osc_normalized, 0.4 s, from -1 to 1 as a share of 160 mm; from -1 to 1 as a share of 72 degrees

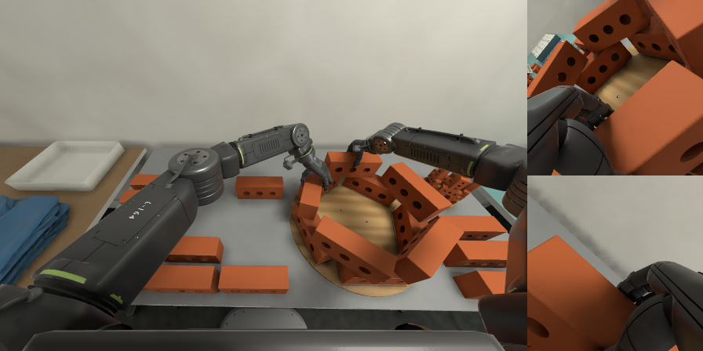R 645 -356 172, 1 0 -100, 100 -2 1, 57, tips 12 4 105, 18 75 106, 3 73 105, -11 73 102, -23 76 91. L 513 -175 173, 0 1 -100, 33 94 1, 62, tips 12 -4 104, 18 -84 105, 3 -73 106, -11 -73 102, -23 -72 91. Base. Head 0 49. Camera 133 -2 660, 66 0 -75, 0 -100 0

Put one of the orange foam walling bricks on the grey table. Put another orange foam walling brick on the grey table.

[0.004, -0.005, 0.013, 0.000, 0.000, 0.000, -0.01, 0.009, 0.123, -0.021, 0.000, -0.036, -0.002, 0.005, 0.002, -0.005, -0.001, 0.004, -0.005, 0.001, -0.010, 0.002, 0.000, 0.001, 0.045, 0.000, 0.000, 0.000, 0.03, 0.027, -0.287, -0.102, -0.006, 0.207, -0.011, -0.001, 0.014, -0.011, -0.002, -0.011, 0.001, -0.001, -0.033, 0.000, 0.000, 0.000, 0.000, 0.000, 0.000]
